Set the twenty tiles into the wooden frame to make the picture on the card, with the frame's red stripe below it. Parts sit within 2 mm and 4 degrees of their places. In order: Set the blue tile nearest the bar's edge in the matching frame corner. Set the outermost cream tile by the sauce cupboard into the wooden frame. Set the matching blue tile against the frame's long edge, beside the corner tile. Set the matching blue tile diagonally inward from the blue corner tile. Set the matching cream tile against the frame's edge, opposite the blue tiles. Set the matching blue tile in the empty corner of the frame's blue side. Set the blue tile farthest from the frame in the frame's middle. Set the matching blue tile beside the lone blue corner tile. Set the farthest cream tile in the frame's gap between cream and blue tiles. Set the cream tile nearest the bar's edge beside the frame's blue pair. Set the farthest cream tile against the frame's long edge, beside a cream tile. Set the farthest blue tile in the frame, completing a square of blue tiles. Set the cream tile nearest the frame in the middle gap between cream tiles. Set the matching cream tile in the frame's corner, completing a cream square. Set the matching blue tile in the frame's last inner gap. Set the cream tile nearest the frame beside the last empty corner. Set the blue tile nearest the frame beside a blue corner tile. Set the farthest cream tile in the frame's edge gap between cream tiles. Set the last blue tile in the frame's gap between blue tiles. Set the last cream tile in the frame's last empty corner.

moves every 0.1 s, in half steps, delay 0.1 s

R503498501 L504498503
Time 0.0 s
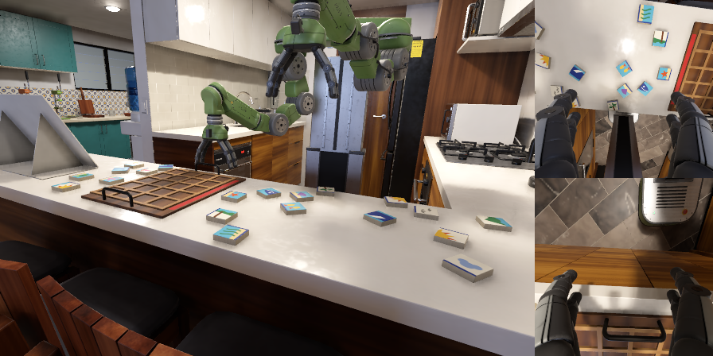C515 R453560523500600499593500464126t518426647i518574647m482574647r482426647e510525567 L521496426500600499407501535126t518574647i518426647m482426647r482574647e568458482

R503492501 L504494503
R503478501e499480498 L504480503e499482498
R503462501e499466498 L505462502e499466498
R504452503e499456498 L506450504e499454498
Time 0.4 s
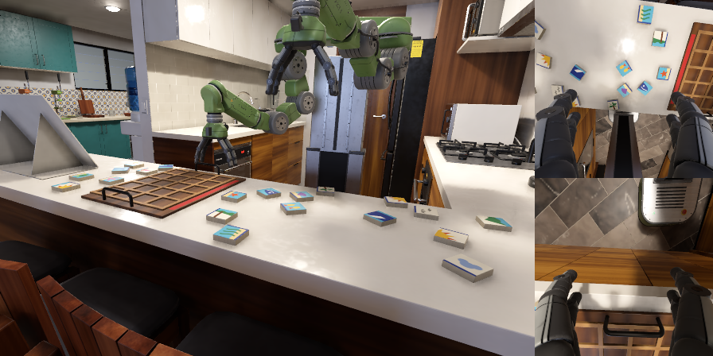C515 R453556522500600499593500464126t518426647i518574647m482574647r482426647e510521567 L521492426501600499407501535126t518574647i518426647m482426647r482574647e568454482

R504456503e499458498 L506456504e499458498
R504468503e499468498 L504470504e496470497
L504488503
hold
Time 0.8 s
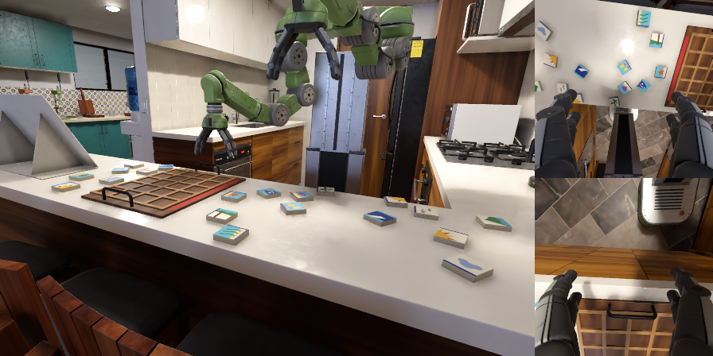C515 R453550523500600499593500464126t518426647i518574647m482574647r482426647e510515567 L522486426501600499407501535126t518574647i518426647m482426647r482574647e568447482

hold
hold
hold
Rt500504500i500496500m500496500r500504500 Lt500496500i500504500m500504500r500496500
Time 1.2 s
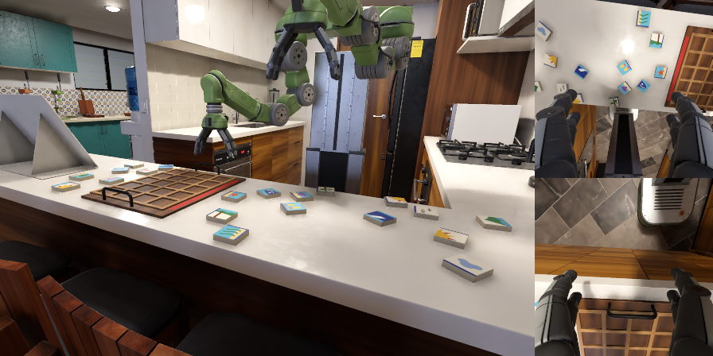C515 R453550523500600499593500464126t518426647i518574647m482574647r482426647e510515567 L521486426501600499407501535126t518574647i518426647m482426647r482574647e568447482

Rt500509500i500491500m500491500r500509500 Lt500490500i500510500m500510500r500490500
Rt500512500i500489500m500489500r500511500 Lt500488500i500512500m500512500r500488500
Rt500510500i500489500m500489500r500511500 Lt500490500i500511500m500511500r500489500
Rt500507500i500489500m500489500r500511500 Lt500493500i500511500m500511500r500489500
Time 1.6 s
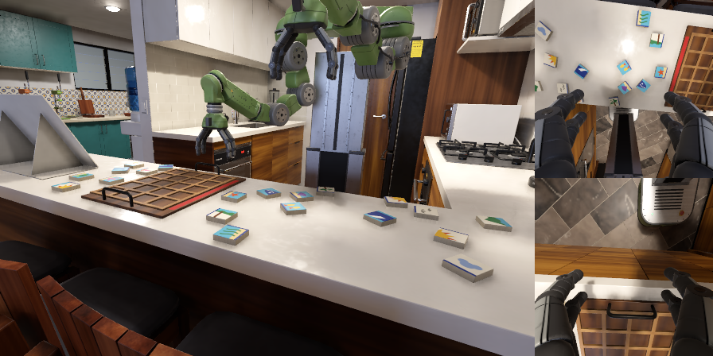C515 R453550523500600499593500464107t518439647i518562647m482562647r482438647e510515567 L521486426501600499407501535106t518561647i518439647m482439647r482561647e568447482

Rt500505500i500489500m500489500r500511500 Lt500495500i500511500m500511500r500489500
Rt500505500i500489500m500489500r500511500 Lt500495500i500511500m500511500r500489500
Rt500506500i500489500m500489500r500511500 Lt500494500i500511500m500511500r500489500
Rt500507500i500489500m500489500r500511500 Lt500493500i500511500m500511500r500489500
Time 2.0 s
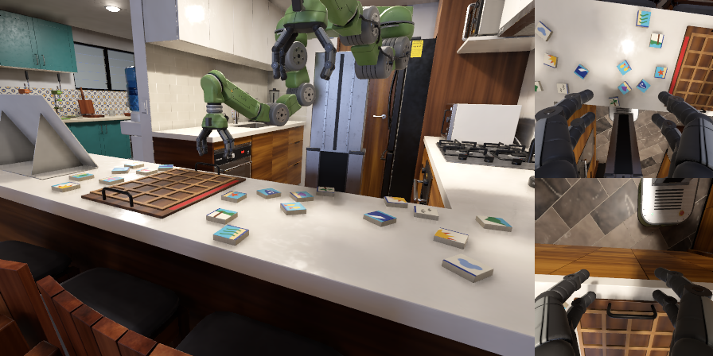C515 R453550523500600499593500464087t518446647i518548647m482548647r482452647e510515567 L521486426501600499407501535086t518554647i518452647m482452647r482548647e568447482

Rt500508500i500490500m500490500r500510500 Lt500492500i500510500m500510500r500490500
Rt500509500i500496500m500496500r500504500 Lt500491500i500505500m500505500r500495500
Rt500509500i500496500m500496500r500504500 Lt500491500i500503500m500503500r500497500
Rt500504500i500499500m500499500r500501500 Lt500496500
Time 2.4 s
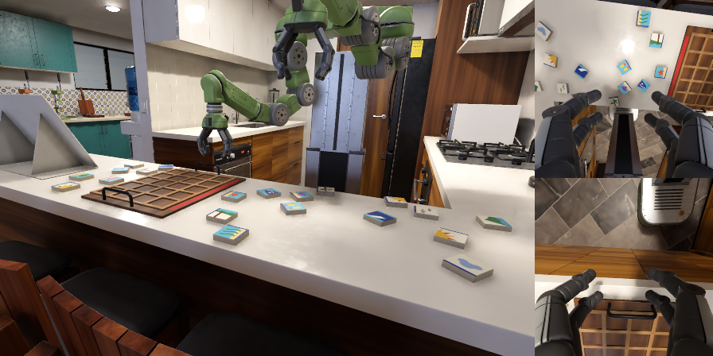C515 R453550523500600499593500464068t518457647i518540647m482540647r482460647e510515567 L521486426501600499407501535067t518543647i518460647m482460647r482540647e568447482

Rt500506499i500484497m500484497r500516497 Lt500494499i500515498m500515498r500485498
Rt500502500i500499500m500499500r500501500 Lt500498500i500501500m500501500r500499500
Rt500503500i500502500m500502500r500498500 Lt500497500
R499498503 L505506502
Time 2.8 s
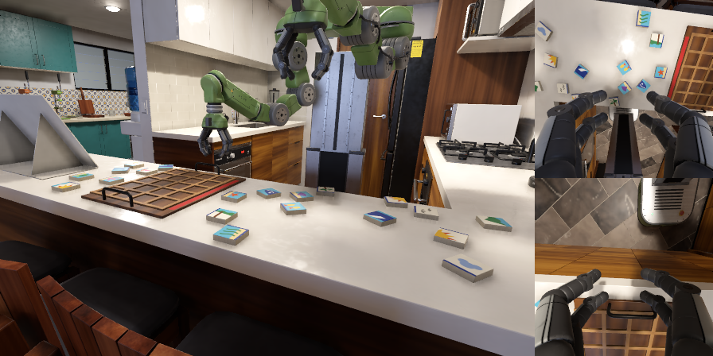C515 R453550523500600499593500464058t518461647i518535647m482535647r482465647e510515567 L521486426501600499407501535058t518539647i518465647m482465647r482535647e568447482

R489498510e495492498 L512524496
R474502520e490486503 L521554489
R451506536e481482503 L538600478
R432510548e472480503 L552640470
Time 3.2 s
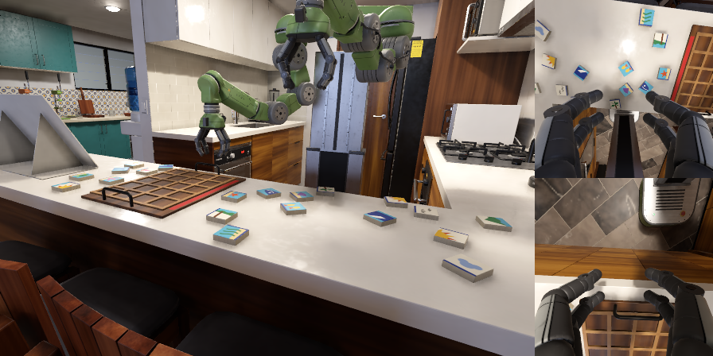C515 R447551527500600499593500464060t518462647i518538647m482538647r482462647e508513568 L525497423501600499407501536060t518538647i518462647m482462647r482538647e570457481

R422510555499502503500e479484499 L557666462e535624489
R419508556 L558674460498500501500
R418508559501502502500 L558676460
R422508559 L557664462
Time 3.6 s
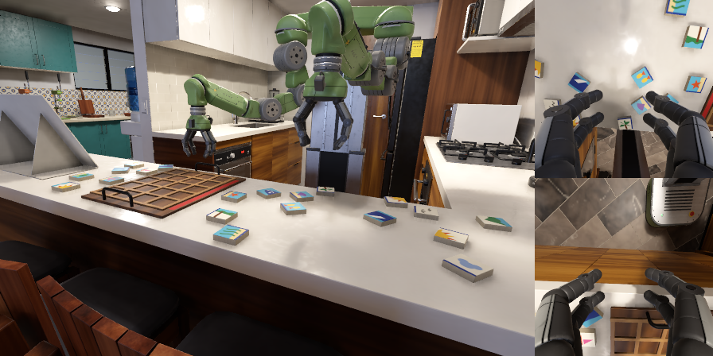C515 R431553538500600498593499463060t518462647i518538647m482538647r482462647e499509568 L536532415501600499407501535060t518538647i518462647m482462647r482538647e577482479

R436508550 L548640471
R454506537 L535604480
R475502522 L520558490
R492500511 L510520497
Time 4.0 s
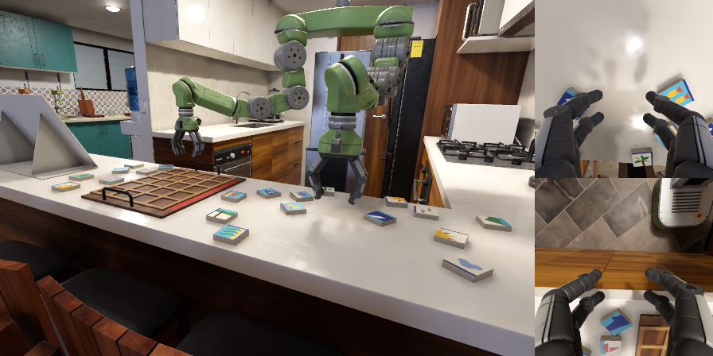C515 R420555545500600499593499462060t518462647i518538647m482538647r482462647e492509568 L543555410501600499406501535060t518538647i518462647m482462647r482538647e581491477

L505502502
hold
hold
hold
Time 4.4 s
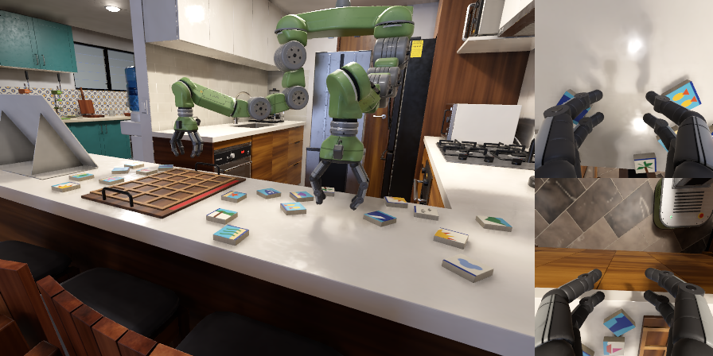C515 R420555546499600499593500463060t518462647i518538647m482538647r482462647e492509568 L543556410500600498406501535060t518538647i518462647m482462647r482538647e581492478

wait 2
R504496503 L506496504
hold
R505496502
hold
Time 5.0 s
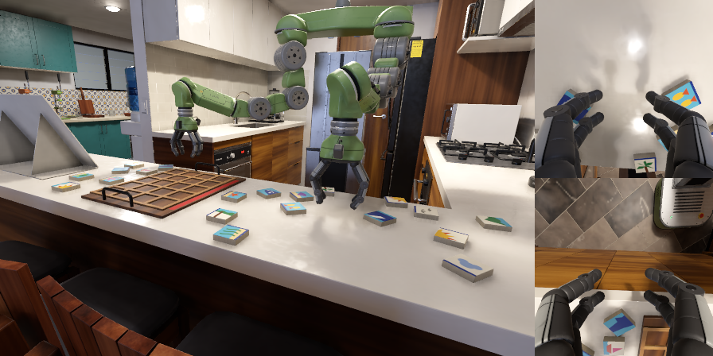C515 R420555546499600499593500462060t518462647i518538647m482538647r482462647e492509569 L544555410500600498406501535060t518538647i518462647m482462647r482538647e581492478

hold
hold
B503498499
B511492497
B522485495
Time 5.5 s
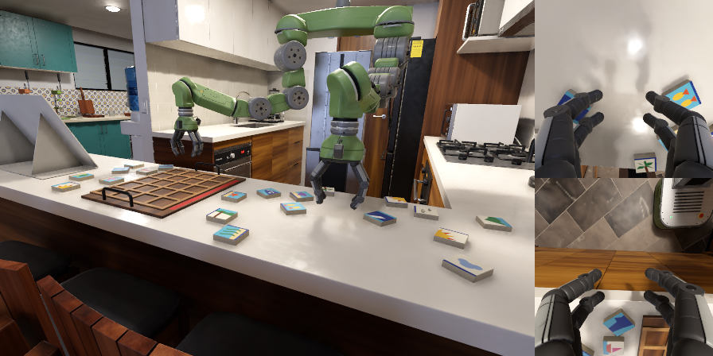C515 R419555546499600499593500462060t518462647i518538647m482538647r482462647e491509568 L543555410500600498407501536060t518538647i518462647m482462647r482538647e579492477

B532478493
B540472490
B546468488
B549466488
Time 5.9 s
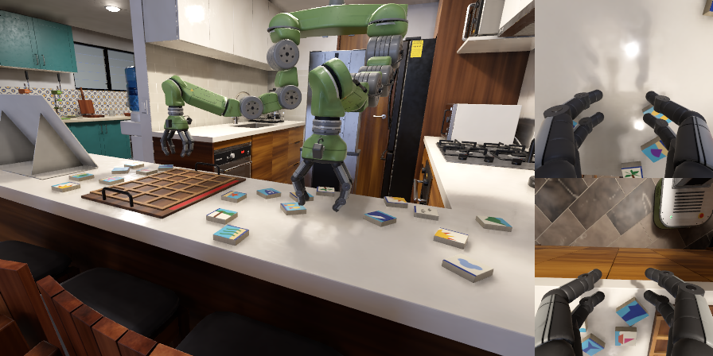C515 R405555540499600499592501460060t518462647i518538647m482538647r482462647e475509560 L526555401500600498407501538060t518538647i518462647m482462647r482538647e561492466

B549465488
B548466488
B544469489
B537474491
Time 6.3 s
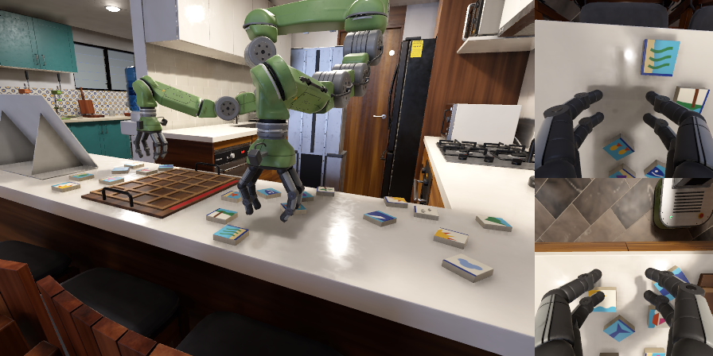C515 R382555532499600499590500457060t518462647i518538647m482538647r482462647e454509550 L498555390500600498409501541060t518538647i518462647m482462647r482538647e537493454

B529480493
B520487495
B509494498
R509494504
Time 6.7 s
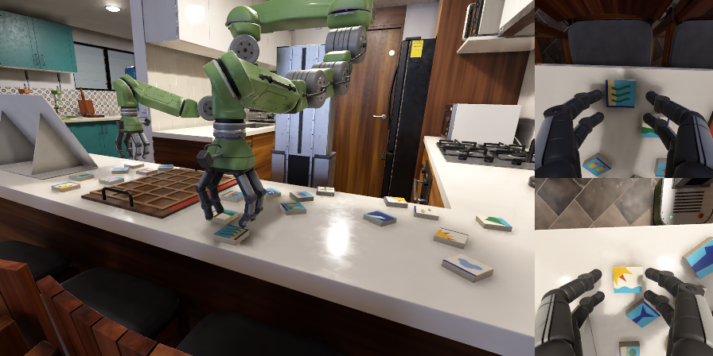C515 R370556528500600499589500455060t518462647i518538647m482538647r482462647e445509546 L483556383501600499410501543060t518538647i518462647m482462647r482538647e526493449

hold
hold
hold
hold
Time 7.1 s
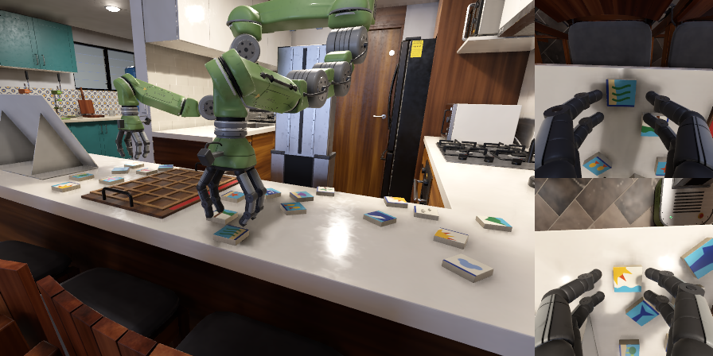C515 R372554529499600499590500455060t518462647i518538647m482538647r482462647e445509546 L485555385500600498409501542060t518538647i518462647m482462647r482538647e527492449

hold
hold
hold
hold
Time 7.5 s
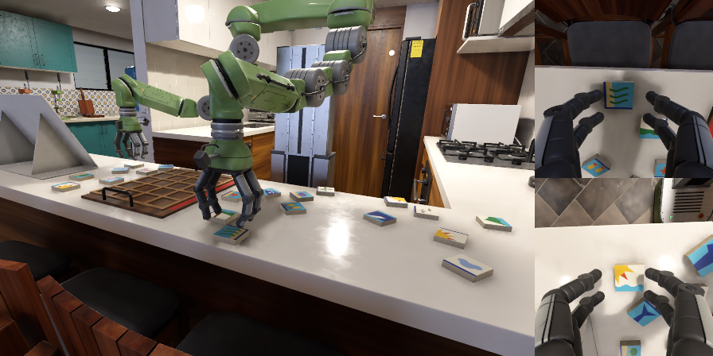C515 R370556528499600499590500455060t518462647i518538647m482538647r482462647e445509546 L483556384500600499410501543060t518538647i518462647m482462647r482538647e526492449

hold
L505502497
L506506491
L507514489
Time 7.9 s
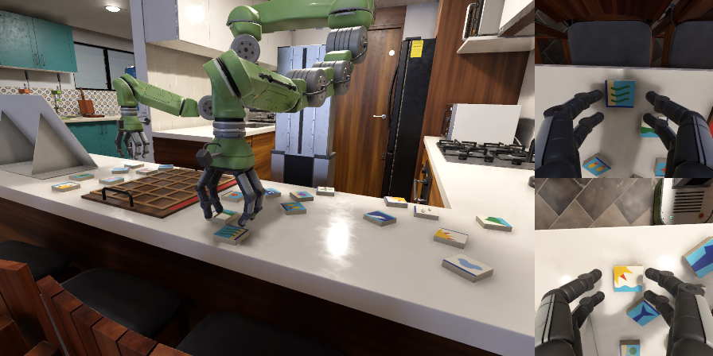C515 R371555529499600499590500455060t518462647i518538647m482538647r482462647e445509546 L484556383500600498410501543060t518538647i518462647m482462647r482538647e526492448

L506522491502500499500
L505526497
L505524501
L505520504
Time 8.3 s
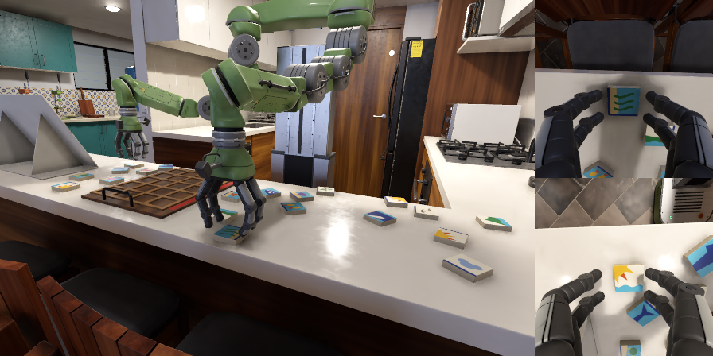C515 R371555529499600499590500455060t518462647i518538647m482538647r482462647e445509546 L485561382501600500409501543060t518538647i518462647m482462647r482538647e526490446

L505512504
hold
hold
hold
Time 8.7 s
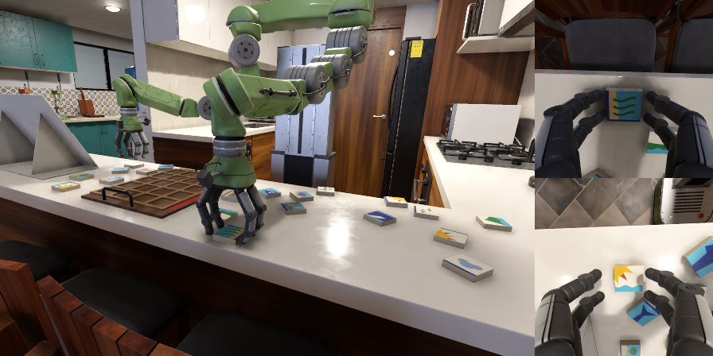C515 R371555529499600499590500455060t518462647i518538647m482538647r482462647e445509546 L485563382501600499410501543060t518538647i518462647m482462647r482538647e526491446

L504500502t500497500i500503500m500503500r500497500
Lt500495500i500505500m500505500r500495500
Lt500495500i500505500m500505500r500495500
Lt500495500i500505500m500505500r500495500
Lt500499500i500502500m500502500r500498500
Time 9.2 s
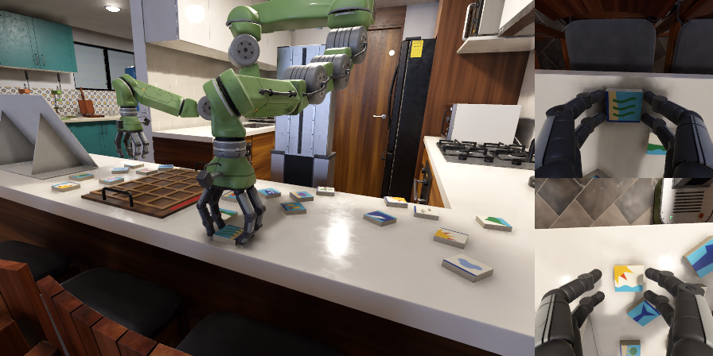C515 R371555529499600499590500455060t518462647i518538647m482538647r482462647e445509546 L485563382501600499410501543050t518533647i518467647m482467647r482533647e526491446

Lt500496499i500507499m500507499r500494499
R503498501 Lt500492498i500512497m500512497r500489497
Lt500490498i500514497m500515497r500486497
Lm500513497
hold
L504496502
L504488502
L503476505
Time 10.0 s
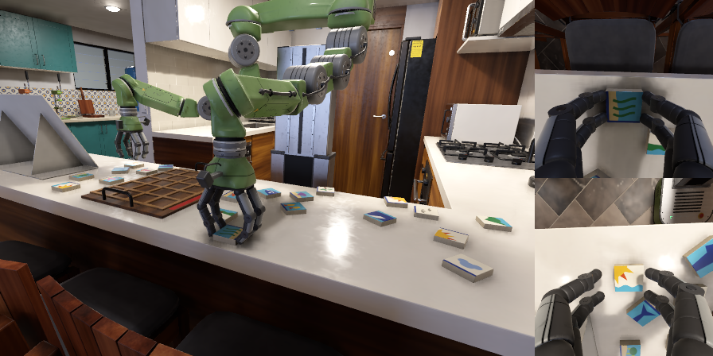C515 R371555529499600499590500455060t518462647i518538647m482538647r482462647e445509546 L485563382501600499410501543047t518532647i518468646m482468646r482532646e526490446

L501460518
L496450535
L489462567
L483482596
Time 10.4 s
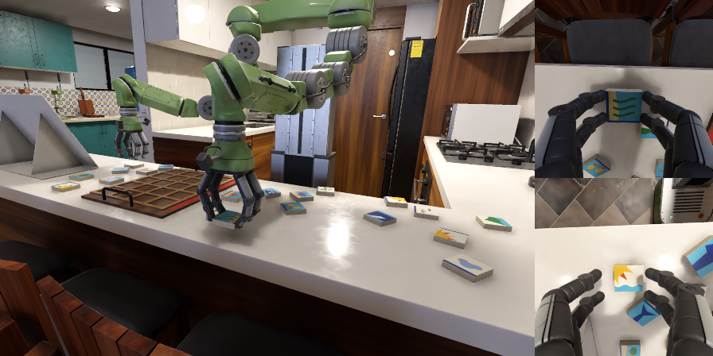C515 R371555529499600499590500455060t518462647i518538647m482538647r482462647e445509546 L483555388500600499410501543047t518532647i518468646m482468646r482532646e527496452

L481496616
L479498620
L479498620
L478498623
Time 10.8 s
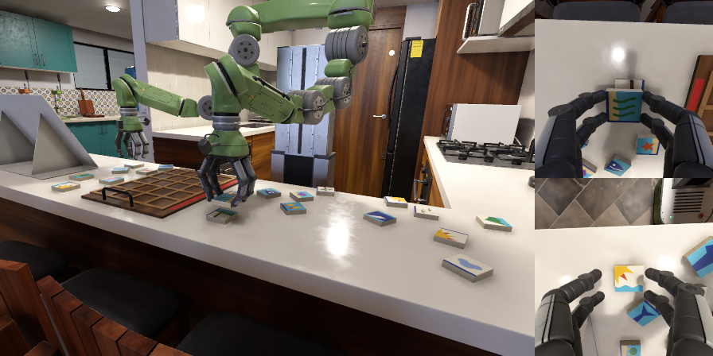C515 R371555529499600499590500455060t518462647i518538647m482538647r482462647e445509546 L479554412500600498410501543047t518532647i518468646m482468646r482532646e529507468

L477498624
L477498624
L476498627503500501500
L476498627501500502500
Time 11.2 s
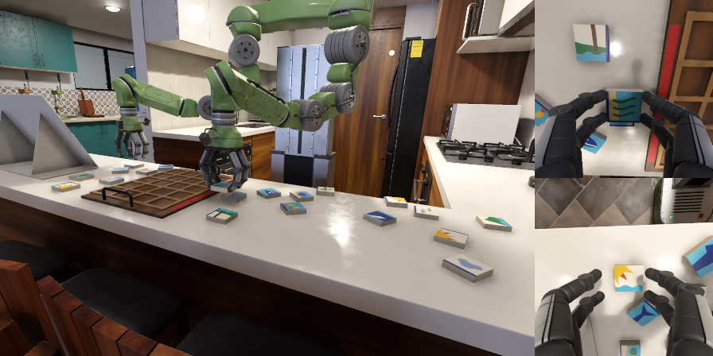C515 R371555529499600499590500455060t518462647i518538647m482538647r482462647e445509546 L474553437500600498409501543047t518532647i518468646m482468646r482532646e532512483

L476498627500500504500
L478498626501500506500
L478500623501500506500
L479502616500500507500
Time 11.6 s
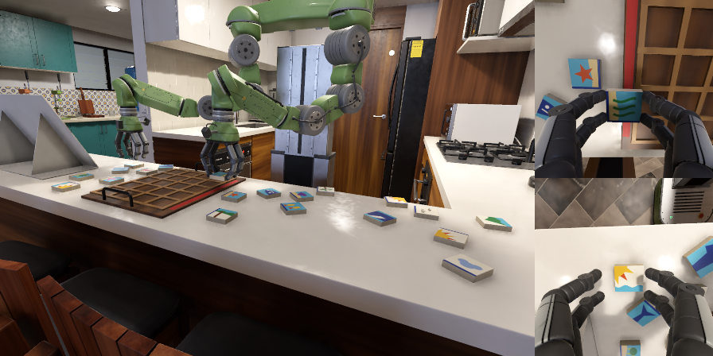C515 R371555529499600499590500455060t518462647i518538647m482538647r482462647e445509546 L468553462496600497410498543047t518532647i518468646m482468646r482532646e536517495

L483506599500500507500
L486506578501500506500
L494504548
L499502522
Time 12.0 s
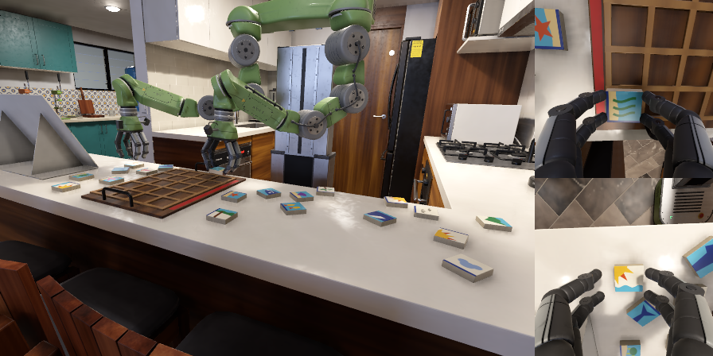C515 R371555529499600499590500455060t518462647i518538647m482538647r482462647e445509546 L465554479492600497410494542047t518532647i518468646m482468646r482532646e538520501

L501500506501500502500
hold
hold
hold
R505502497 L502508503502500499500
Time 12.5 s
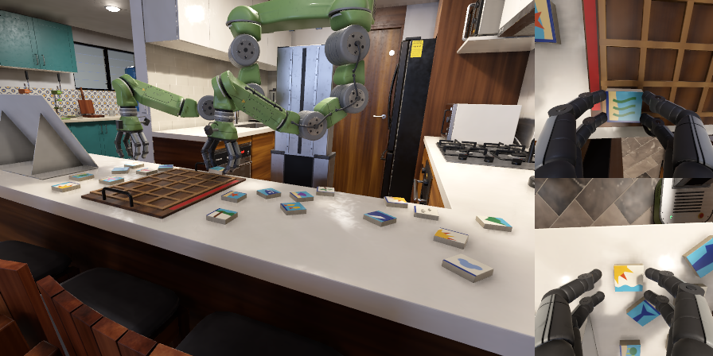C515 R371555529499600499590500455060t518462647i518538647m482538647r482462647e445509546 L465555479492600497410494542047t518532647i518468646m482468646r482532646e538521501

R508506490 L503516505
R510514489 L502522503
R510520489 L501520502
R509526495 L503516501
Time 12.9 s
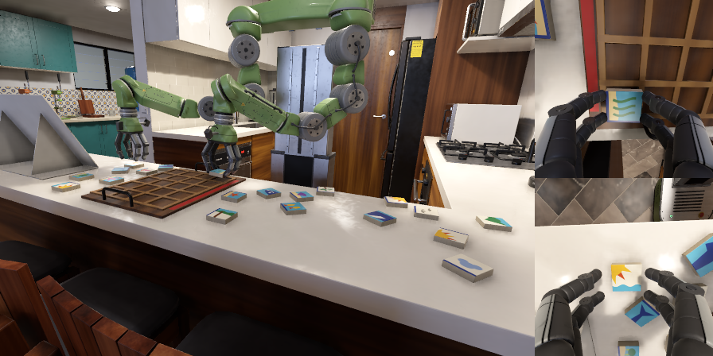C515 R372557527499600499590500455060t518462647i518538647m482538647r482462647e446511545 L465558480492600498410494542047t518532647i518468646m482468646r482532646e539523502

R504524500 L504510502
R504520502 L508504502
R501512502 L512502504
R501506502 L507504503502500492500
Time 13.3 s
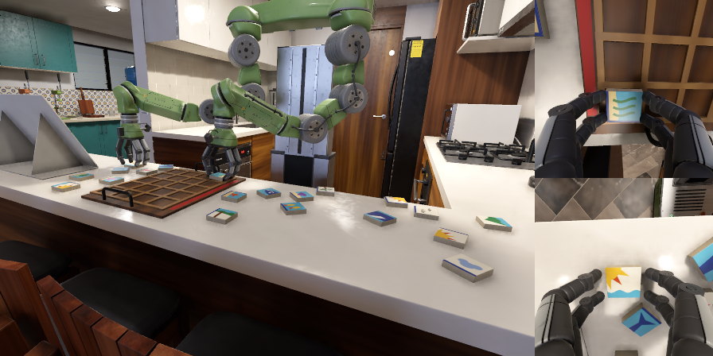C515 R372562526499600499590500455060t518462647i518538647m482538647r482462647e446513545 L465560480492600498410494542047t518532647i518469646m482469646r482532646e540523502

R503500501 L501506502504500484500
R503498501500502500500 L499506503503500486500
R503498501
L504502502
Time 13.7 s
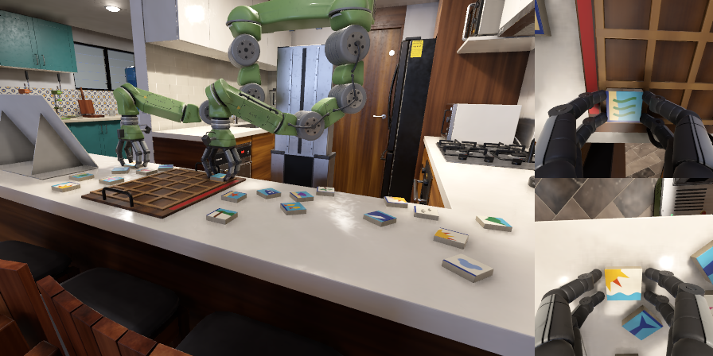C515 R372563526499600499589500455060t518462647i518538647m482538647r482462647e446513545 L465561480500600499409501542047t518532647i518468646m482468646r482532647e536520501

L504502502500500500500
hold
hold
L503498501
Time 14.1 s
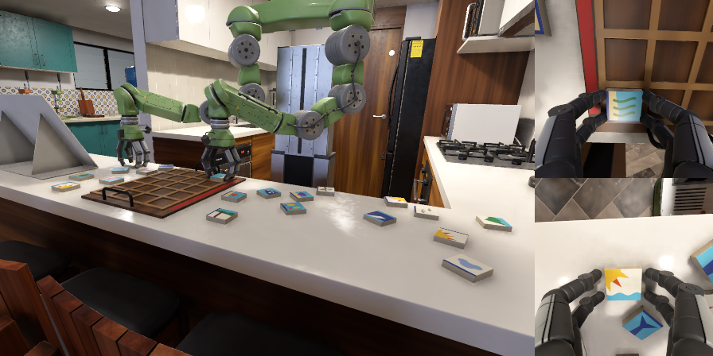C515 R372563526499600499589500455060t518462647i518538647m482538647r482462647e446513545 L465561480500600499409501542047t518532647i518469646m482468646r482532646e535520501

hold
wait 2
Rt500502500i500498500m500498500r500502500 Lt500492498i500511498m500511498r500489498
Rt500505500i500495500m500495500r500505500 L504500502t500497499i500505499m500505499r500495499
R502498499t500505500 L504502502t500501500i500499500m500499500r500501500
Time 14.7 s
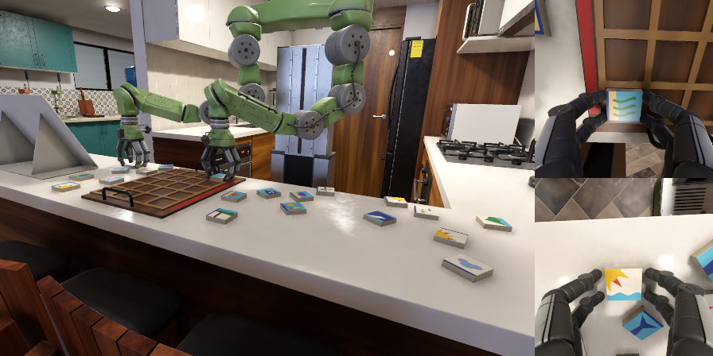C515 R372563526499600499589500455058t518463647i518537647m482537647r482463647e446513545 L465561480501600499409501542047t518532647i518468646m482468646r482532647e535520501

Rt500505500i500495500m500495500r500505500 Lt500501500m500499500r500501500
Rt500505500i500495500m500495500r500505500 Lt500502500i500498500m500498500r500502500
Rt500503499
Rt500506498i500491498m500491498r500509498
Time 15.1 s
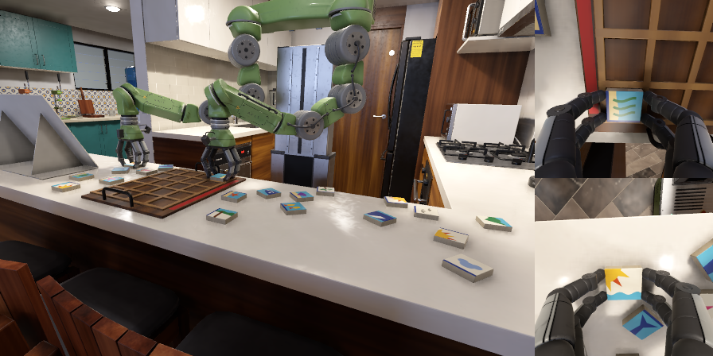C515 R372563526499600499589500455049t518468647i518533647m482533647r482467647e446513545 L465561480500600499409501542051t518534647i518467646m482466646r482534646e535520501

Rt500510498i500486497m500486497r500514497
Li500498500
Rt500509498 Lm500499500r500501500
R501496502
R501490502 Lr500502500
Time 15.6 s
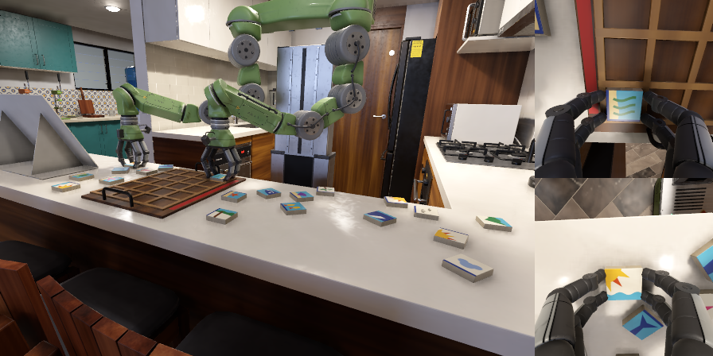C515 R372563526499600499589500455047t518469646i518532646m482532646r482469646e446513545 L465561480500600499409501542053t518535647i518466646m482466646r482534646e535520501

R503480501 L503500501
R509466492500494500500 L503494501i500499501
R517454478500484500500 L503486501r500501501
R533460450500468500500 L513476494500496500500
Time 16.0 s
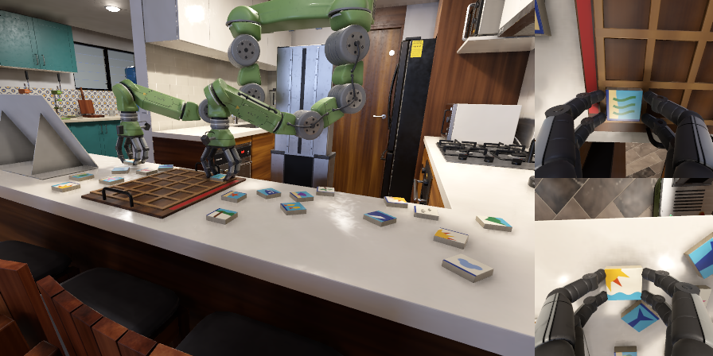C515 R373557524499600499591500459047t518469646i518532646m482532646r482469646e446510545 L465560480501600500409501542054t518535647i518465647m482466646r482535646e535520501

R547478423500452500500 L525468487500492500500r500499500
R558490402500442500500 L552474471500482500500
R563492395500436500500 L580486454500474500500
R566496393499434498500 L597494444500468500500
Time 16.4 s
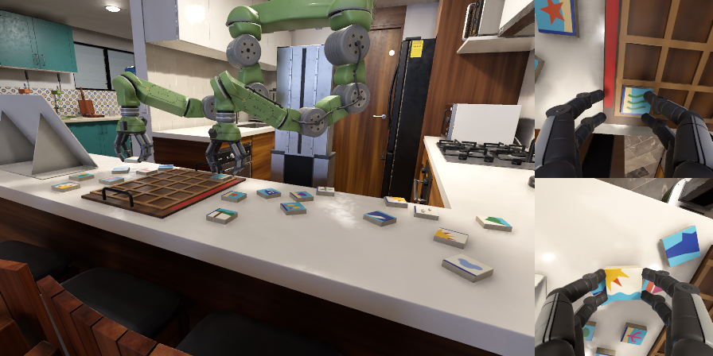C515 R383554506499600499600500497047t518469646i518532646m482532646r482469646e451509540 L474555475500600500405500532054t518535647i518465647m482466646r482534647e542518501

R568496391497434499500 L599496440499464498500
R566498392499436498500 L603498438499462498500
R562498390500436500500 L604500440499462498500
R561498388503434501500 L607502440499462498500
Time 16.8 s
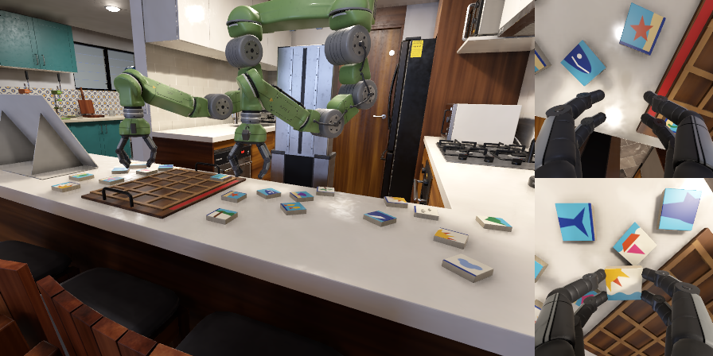C515 R397554483500600500591500542047t518469646i518532646m482532646r482469646e454507532 L495554462500600500400500506054t518535647i518465647m482466646r482534647e555519502

R562498390504434500500 L608502439499462498500
R563498392506436499500 L608504439499464498500
R561500393506436499500 L606504439499464498500
R554500407506444499500 L593506449499468498500
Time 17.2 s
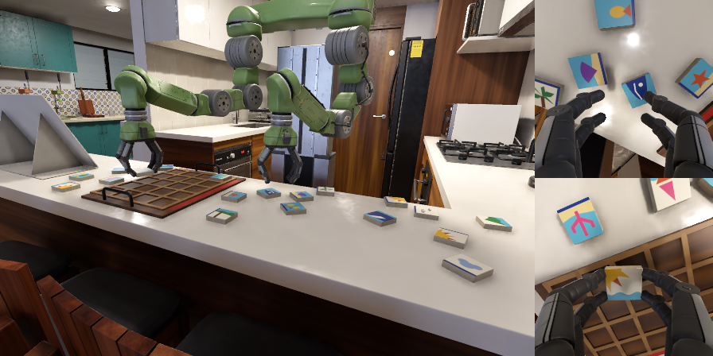C515 R409554461500600506562496578047t518469646i518532646m482532646r482469646e454503519 L516555450500600500402500480054t518535647i518465647m482466646r482534647e562519505

R542500426503456498500 L577508461499474498500
R525498457502472499500 L548508476498484497500
R510500482 L522506489
L505502501499498498500
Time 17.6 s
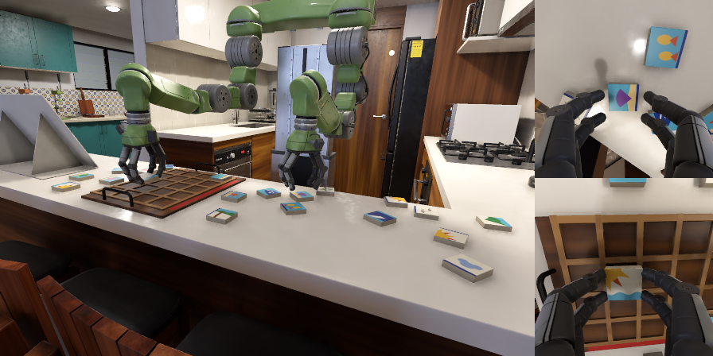C515 R416555450499600508543493590047t518469646i518532646m482532646r482469646e454500512 L527557443500600499405500468054t518535647i518465647m482466646r482534647e564520506

L502500503
hold
R501498502
hold
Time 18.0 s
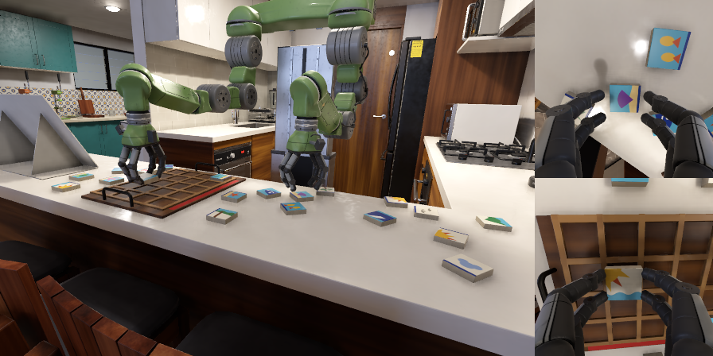C515 R415555450499600508543493590047t518469646i518532646m482532646r482469646e454500512 L527557444501600499405500467054t518535647i518465647m482466646r482534647e564520506

hold
hold
L499500503
hold
R501498502500498500500
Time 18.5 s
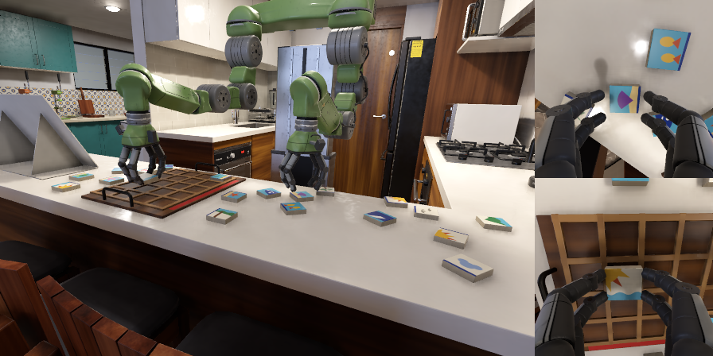C515 R415555450499600508544493590047t518469646i518532646m482532646r482469646e454500512 L527557444501600499405500467054t518535647i518465647m482466646r482534647e564520506

hold
hold
R500506504 L502506499t500503500i500497499m500496500r500504500
R501516506 L502514499
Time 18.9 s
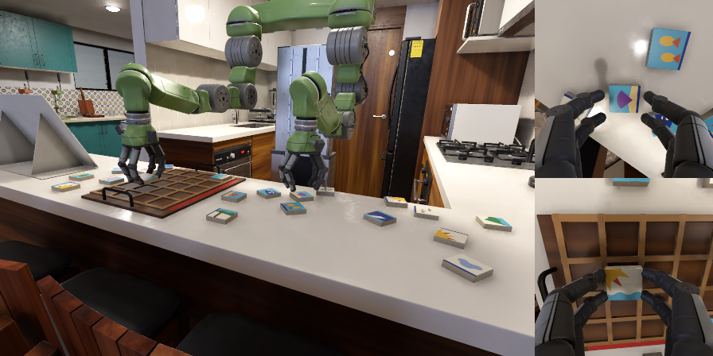C515 R415555450499600508543493590047t518469646i518532646m482532646r482469646e454500512 L526557444501600499405500468054t518535647i518465647m482465646r482534647e564520506

R501520506 L501520502i500497500r500503500
R500516504 L502522503e501506502
R500512504 L501518502e501502502
R501510502 L501514502e500500500
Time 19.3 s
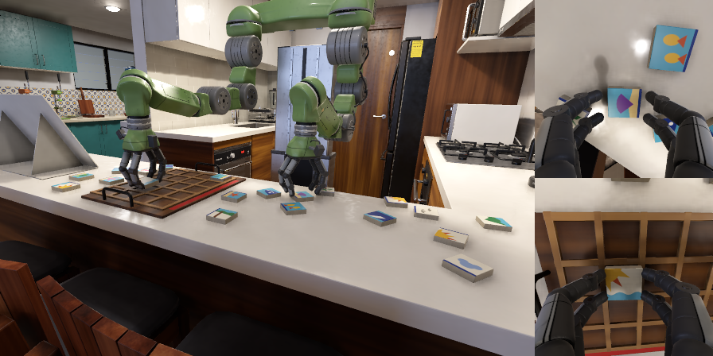C515 R415559451499600508543493590047t518469646i518532646m482532646r482469646e454502512 L527561443501600500405501467060t518537646i518462647m482462646r482538647e564522506

R503506498 Le499500498
R506502494499500498500 L501502502500500500500
R505504497492500498500
R502508503485500498500
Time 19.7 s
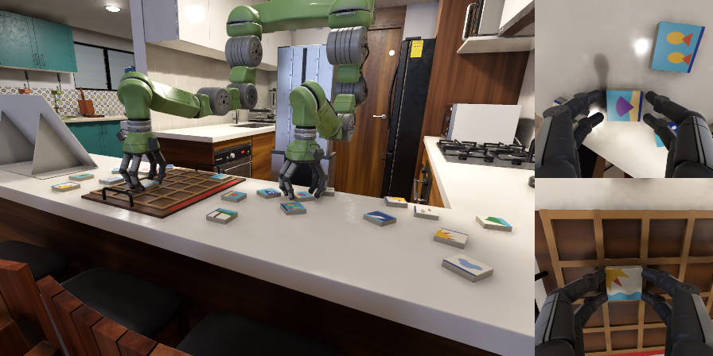C515 R416560450500600507543494590047t518469646i518532646m482532646r482469646e454503513 L527563444501600500405501467060t518537646i518461647m482462646r482538647e564522506

R501506506486500497500
hold
hold
hold
